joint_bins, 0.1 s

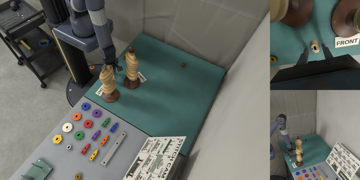R joints 25 51 115 1 14 148, 346 -129 22, 0 0 -100, 11 -99 0, 47. Torso joints 590. Base. Camera 837 -653 986, -28 45 -85, 85 53 1

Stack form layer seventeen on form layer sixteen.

128 129 128 128 127 128 110 128 128 128 128
